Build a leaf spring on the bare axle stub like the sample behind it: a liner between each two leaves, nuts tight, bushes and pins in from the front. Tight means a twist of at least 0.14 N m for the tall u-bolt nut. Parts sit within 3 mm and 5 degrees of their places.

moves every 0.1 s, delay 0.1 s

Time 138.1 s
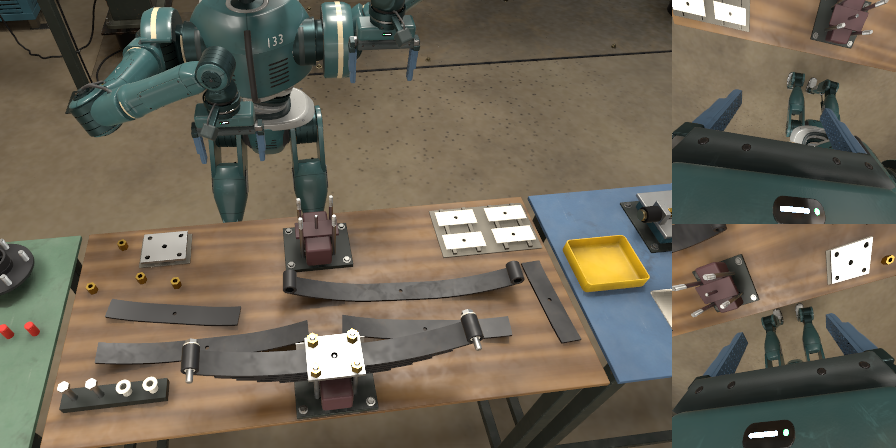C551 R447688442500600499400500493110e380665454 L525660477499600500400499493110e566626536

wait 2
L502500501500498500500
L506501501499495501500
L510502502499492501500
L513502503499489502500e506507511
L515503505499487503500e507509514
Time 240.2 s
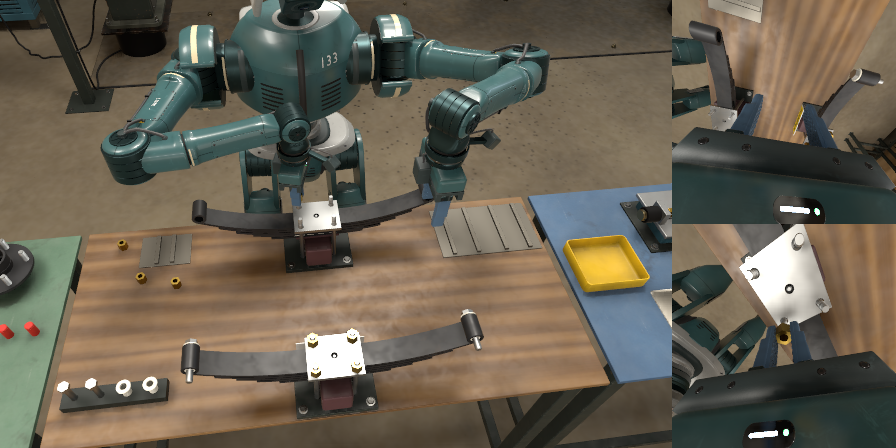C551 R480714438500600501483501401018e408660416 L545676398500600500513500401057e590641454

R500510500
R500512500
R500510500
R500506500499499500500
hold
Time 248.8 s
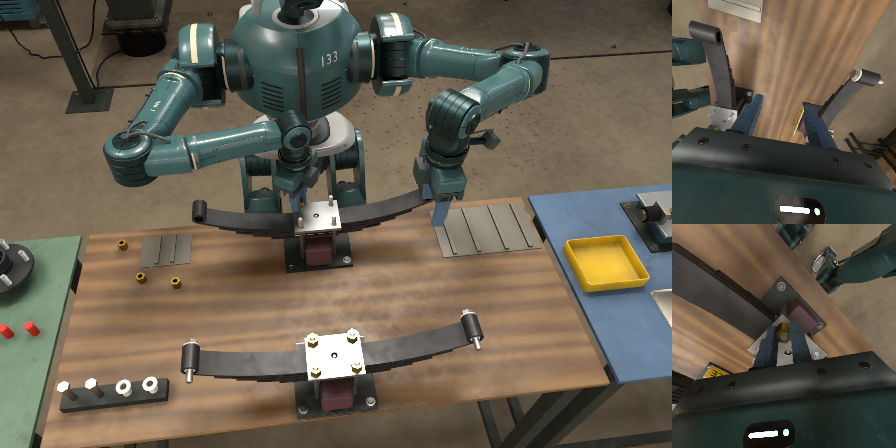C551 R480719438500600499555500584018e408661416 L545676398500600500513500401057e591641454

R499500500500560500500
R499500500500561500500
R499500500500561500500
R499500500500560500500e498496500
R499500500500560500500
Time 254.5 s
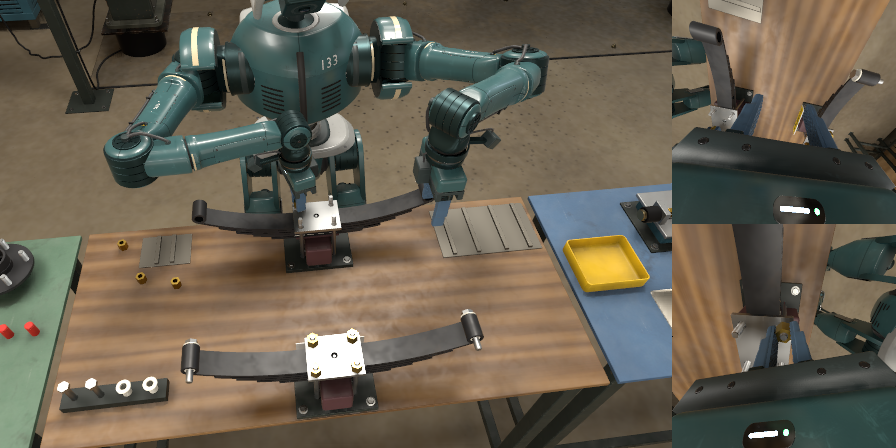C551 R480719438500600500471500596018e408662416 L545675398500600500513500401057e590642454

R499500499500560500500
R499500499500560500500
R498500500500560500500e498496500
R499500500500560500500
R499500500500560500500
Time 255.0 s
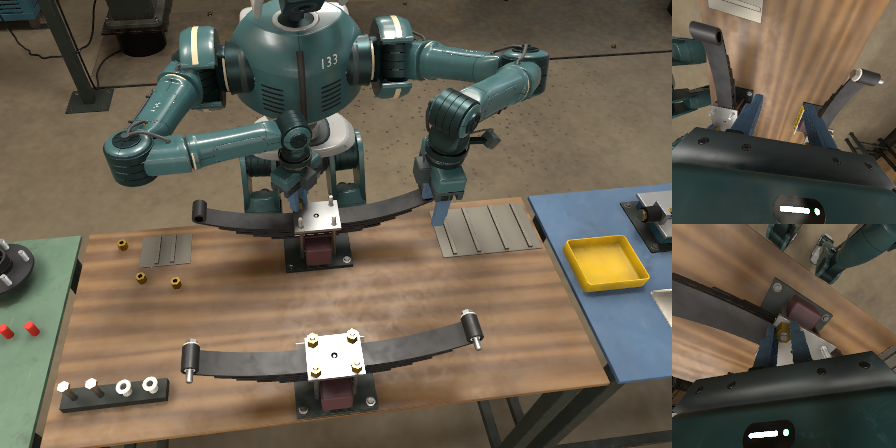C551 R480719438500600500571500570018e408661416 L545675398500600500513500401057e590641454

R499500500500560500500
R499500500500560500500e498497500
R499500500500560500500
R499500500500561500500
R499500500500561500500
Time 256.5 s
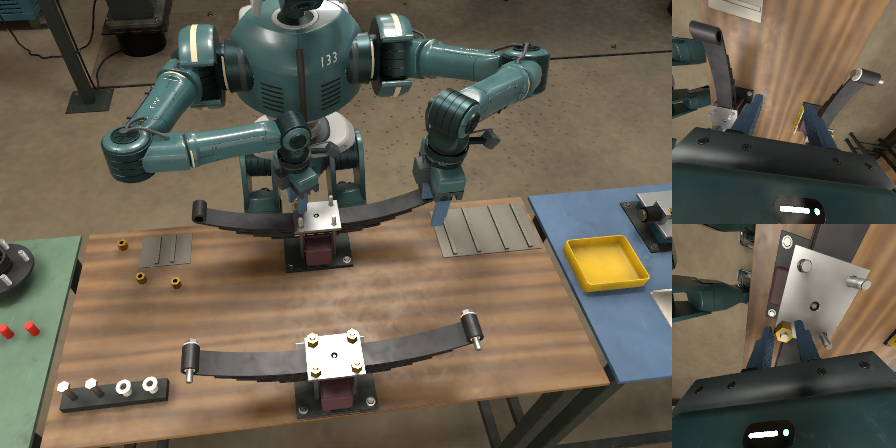C551 R479719438500600500557500418030e408659416 L545676398500600500513500401057e590641454

R500499500500453500500
R500499500500442500500
R500500500500440500500
R500500500500440500500
R500500500500440500500
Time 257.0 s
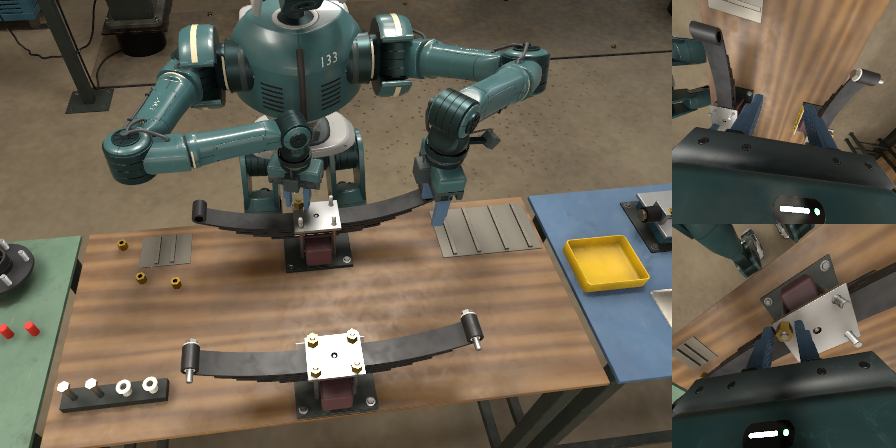C551 R479719438500600500600500491030e408660416 L545675398500600500513500401057e590641454

R500500500500440500500e499500500
R500500500500440500500
R500500500500440500500
R500500500500439500500
R500500500500439500500
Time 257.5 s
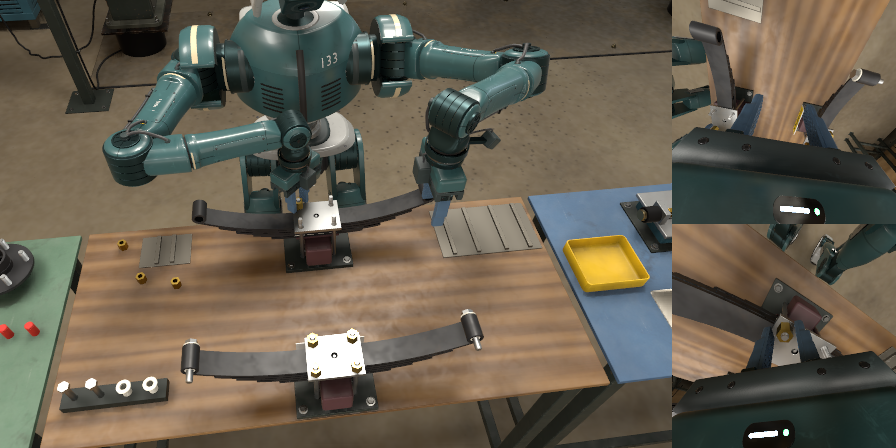C551 R479719438500600500554500584030e408661416 L545675398500600500513500401057e590641454

R500500500500440500500
R500500500500440500500e499500500
R500500500501440500500
R500500500500440500500
R500500500500440500500
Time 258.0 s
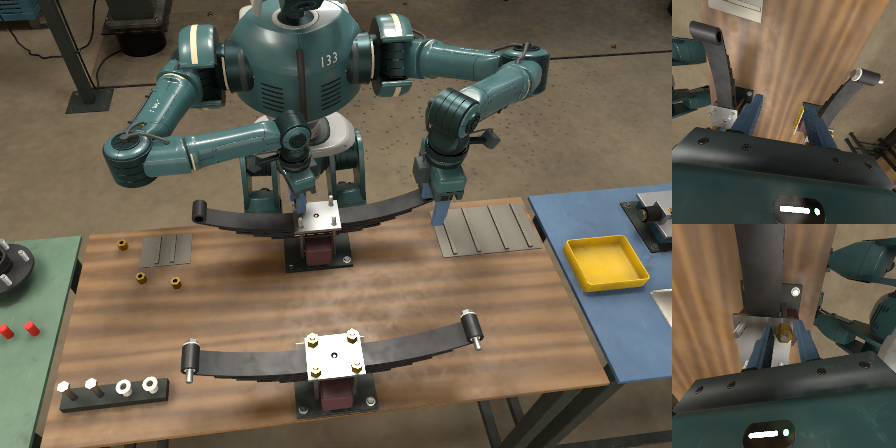C551 R479719438500600500450500587030e408662416 L545675398500600500513500401057e590641454

R500500500500440500500
R500500500500440500500e499500500
R500500500500440500500
R500500500500440500500
R500500500500440500500
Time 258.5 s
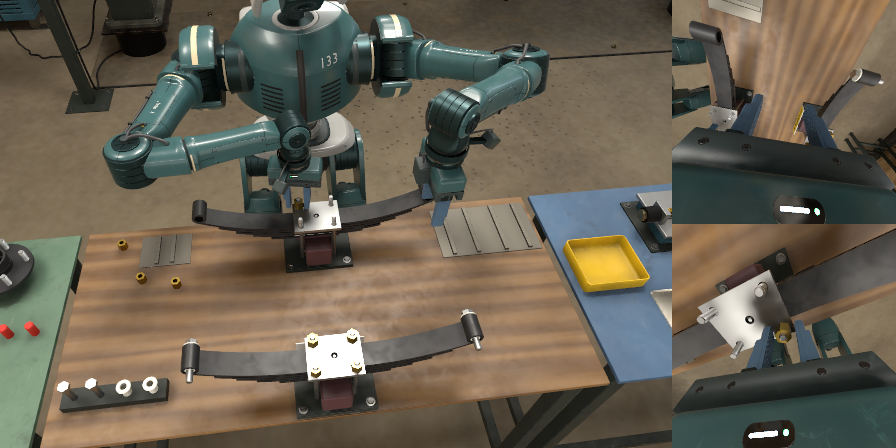C551 R480719438500600500400500496030e408663416 L545676398500600500513500401057e590641454

R500500500500440500500
R500500500500440500500e500497500
R500500500500443500470
R500500500500464500500
R500500500500486500500
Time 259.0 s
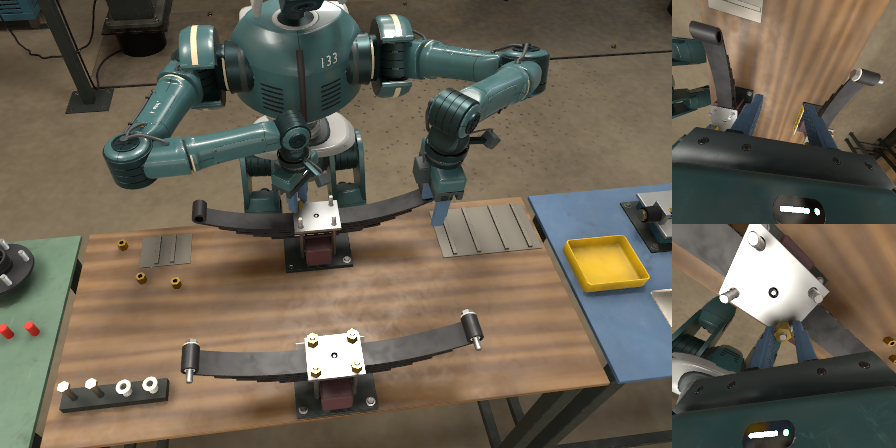C551 R480719438500600500453500412021e408663416 L545675398500600500513500401057e590641454

hold
hold
hold
R500500499500525500500
R500500499500549500500
R500500499500560501500
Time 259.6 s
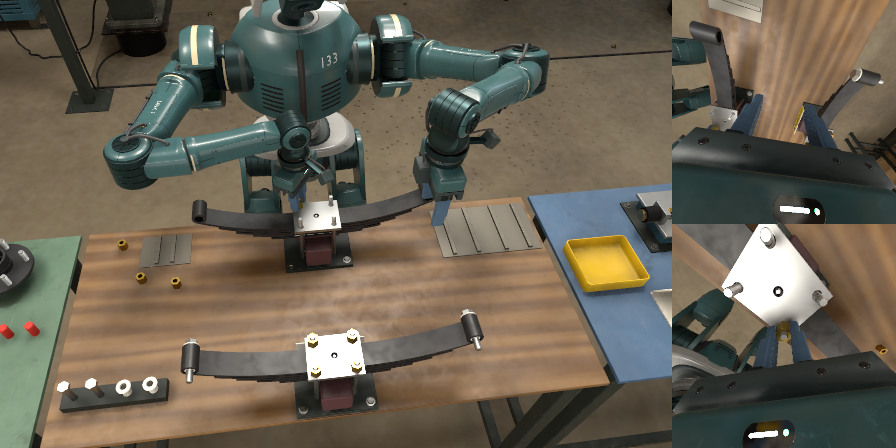C551 R480719438500600500447501415018e408663416 L545675398500600500513500401057e590641454

R500500499500561501500
R500500499500561500500
R499500499500561500500
R499500499500562500500
R499500499500562500500e501496501
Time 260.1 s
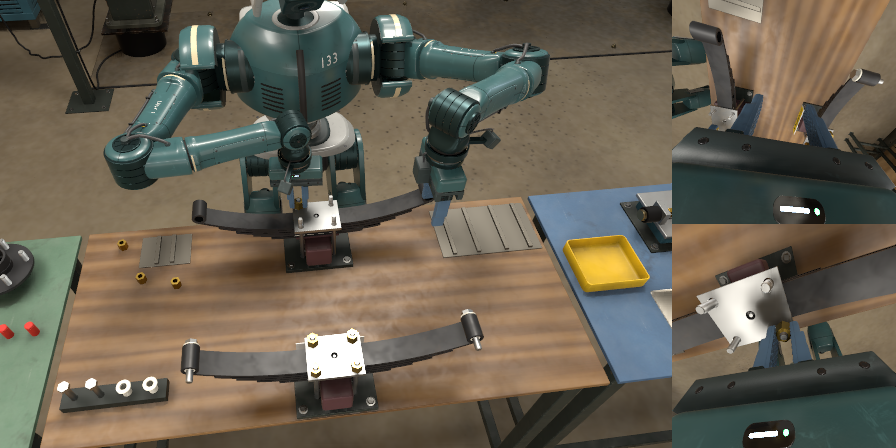C551 R480719438500600500400500506018e408663416 L545675398500600500513500401057e590641454

R499500499500561500500
R499500499500561500500
R499500499500562500500
R499500499500562500500
R499500499500561500500
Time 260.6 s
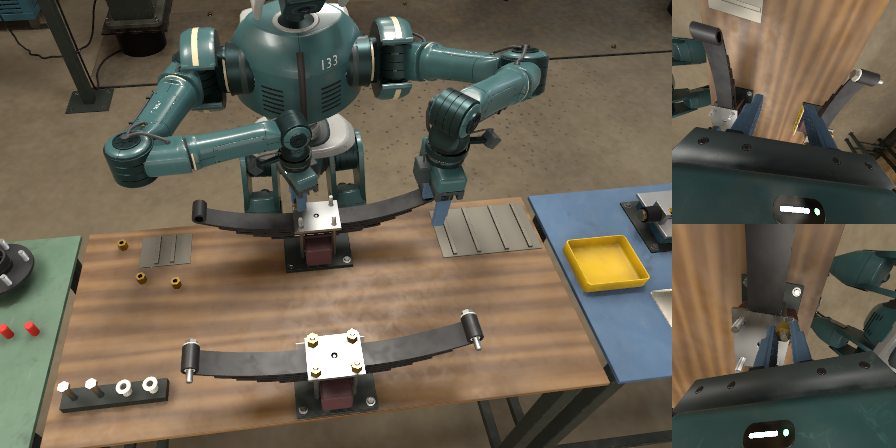C551 R480719438501600500460500592018e408662416 L545675398500600500513500401057e590642454

R498500499500561500500
R498500499500561500500
R498500500500561500500
R498500500501562500500
R498500500501562500500
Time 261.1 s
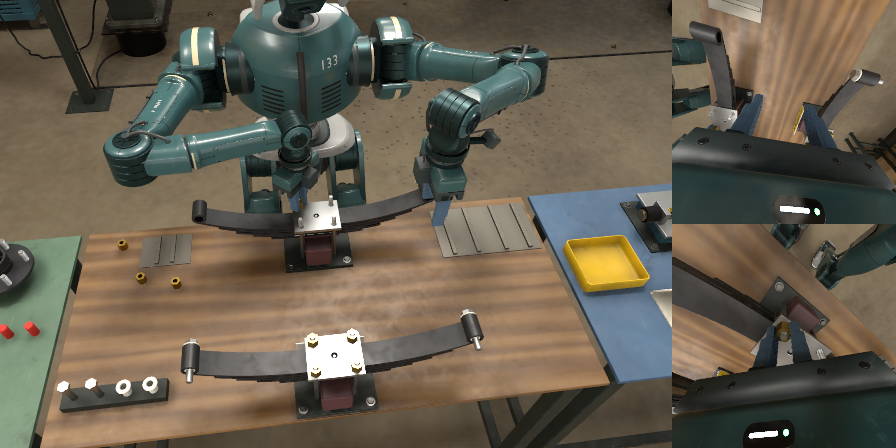C551 R480719438500600499563500578018e408661416 L545676398500600500513500401057e590642454

R499500500500561500500
R499500500500561500500
R499500500500561500500e500494500
R499500500500561500500
R499500500500561500500
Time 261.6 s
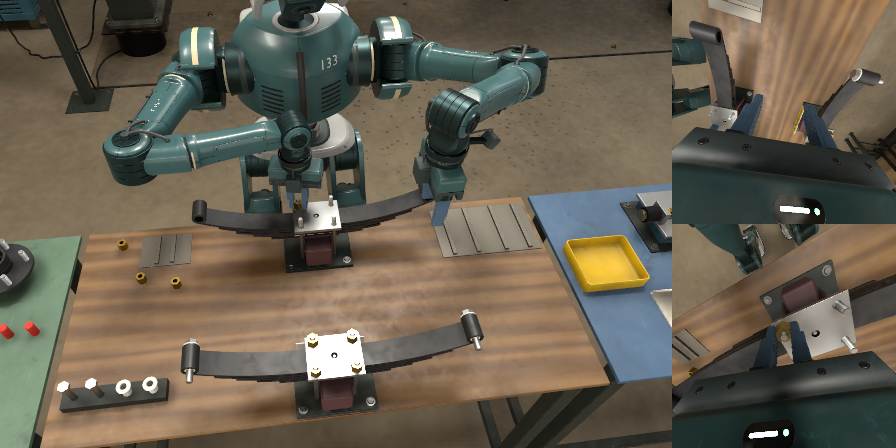C551 R480719438500600500598500479018e408660416 L545675398500600500513500401057e590641454

R499500500501557500500
R499500500500536500500
R500500500500514500514
R500500500500502500512
hold
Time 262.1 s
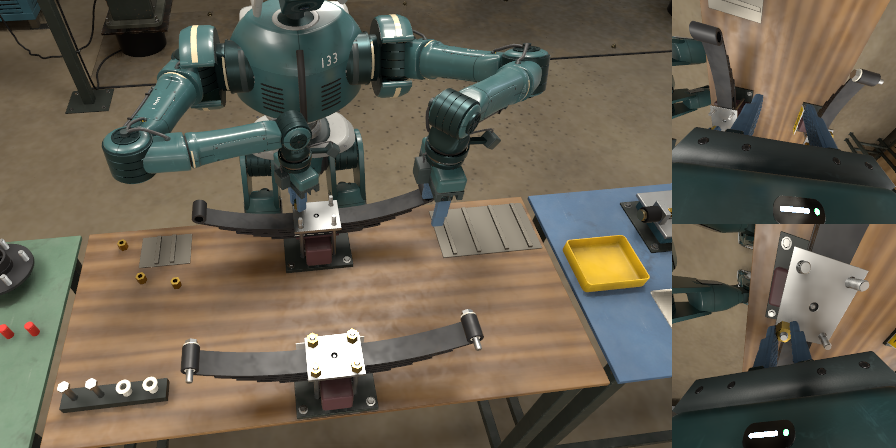C551 R480719438500600500556500417020e408659416 L545676398500600500513500401057e590641454

hold
R500500500500496500500
R500500500500476500500
R500499500500453500500
R500499500500442500500
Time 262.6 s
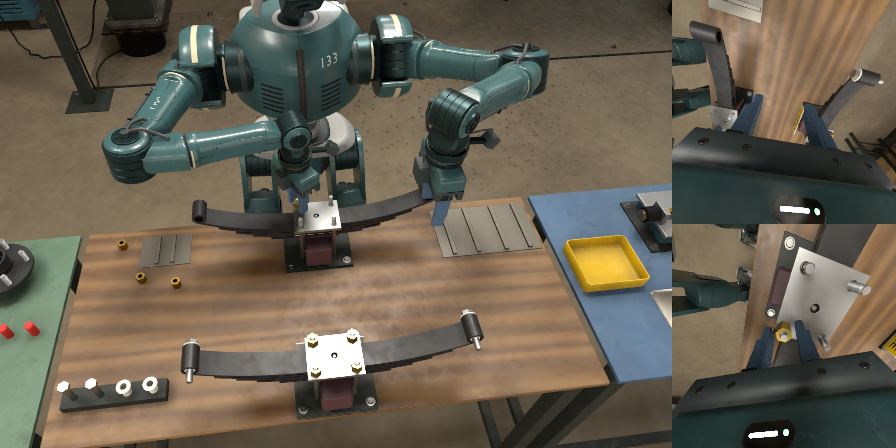C551 R480719438500600500567500426030e408660416 L545675398500600500513500401057e590641454

R500500500500440500500
R500500500500440500500e499498500
R500500500500440500500
R500500500500440500500
R500500500500440500500
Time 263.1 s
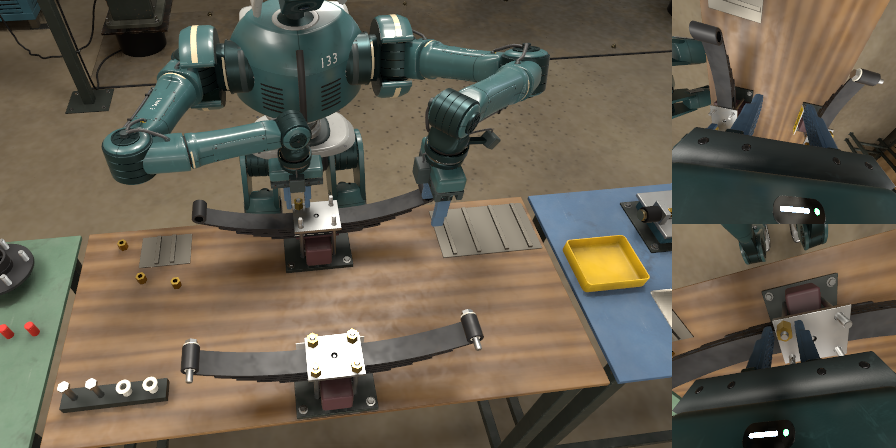C551 R480719438500600500597500523030e408660416 L545675398500600500513500401057e590641454

R500500500500440500500
R500500500500440500500
R500500500500440500500
R500500500500439500500
R500500500500439500500e499499500
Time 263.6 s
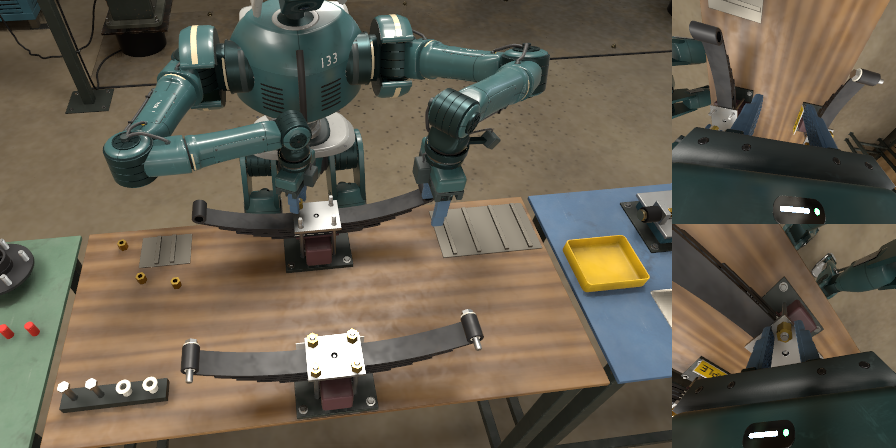C551 R480719438500600500525500597030e408662416 L545675398500600500513500401057e590641454

R500500500500440500500
R500500500500440500500
R500500500500440500500
R500500500500440500500
R500500500500440500500
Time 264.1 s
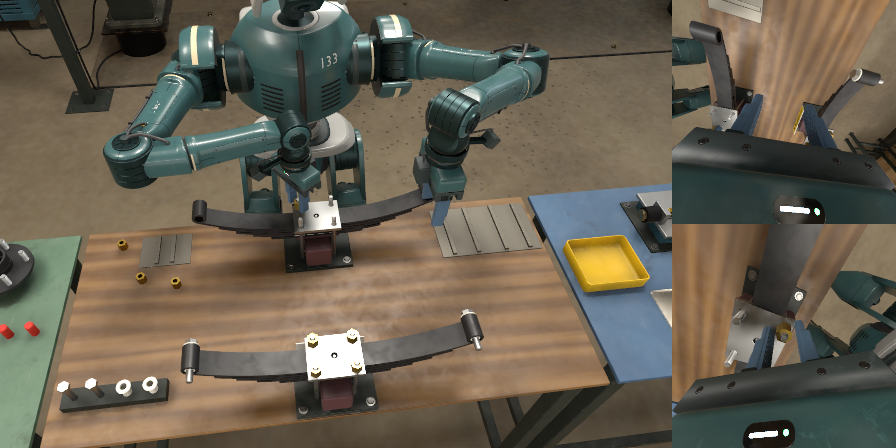C551 R480719438500600500425500566030e408663416 L545675398500600500513500401057e590641454

R500500500500440500500e499499500
R500500500500440500500
R500500500500440500500
R500500500500440500500
R500500500500440500500
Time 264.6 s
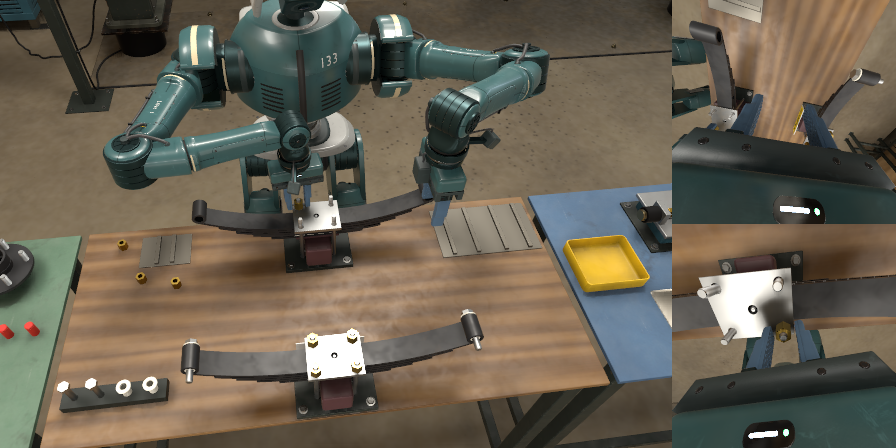C551 R480719438501600500407501465030e408663416 L545675398500600500513500401057e590641454

R500500500500444501470
R500500500500464501500
R500500500500486500500
hold
hold
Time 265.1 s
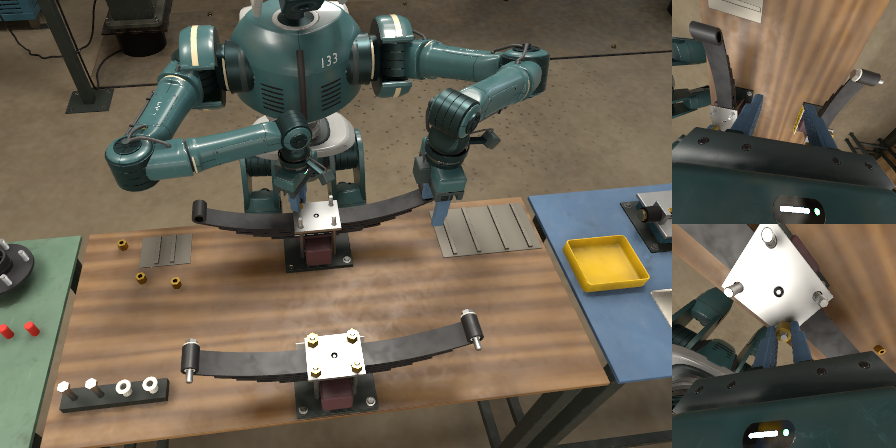C551 R480719438500600500457500410018e408664416 L545676398500600500513500401057e590641454

hold
R500500499500523500500
R500500499500546500500e498495500
R500500499500556500500
R499500499500557500500
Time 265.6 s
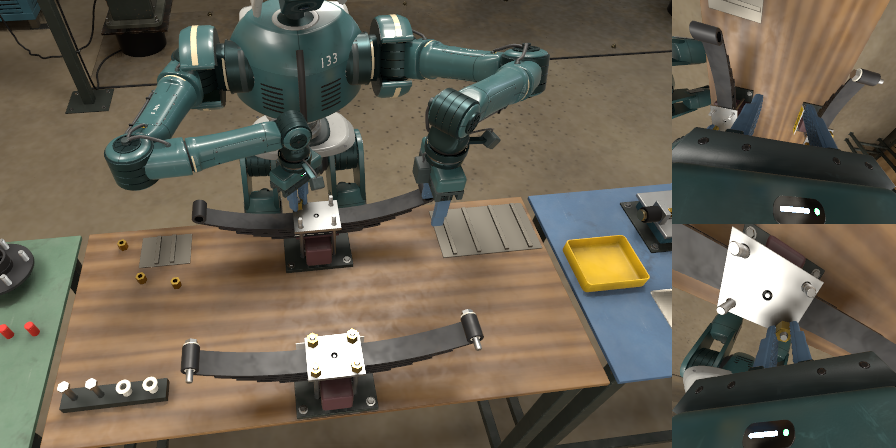C551 R480719438500600500424500435018e408664416 L545675398500600500513500401057e590641454

R499500499500558500500
R499500499500558500500
R499500499500558500500
R499500499500558500500
R499500499500558500500
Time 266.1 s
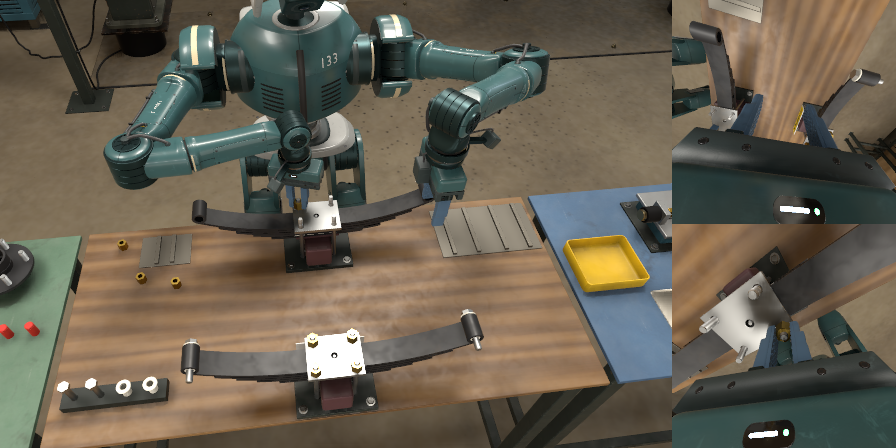C551 R480719438500600500405500531018e408663416 L545675398500600500513500401057e590641454

R499499499500558500500
R499499499500558501500e501496500
R499499499500557501500
R499499499500557500500
R499499499500558500500
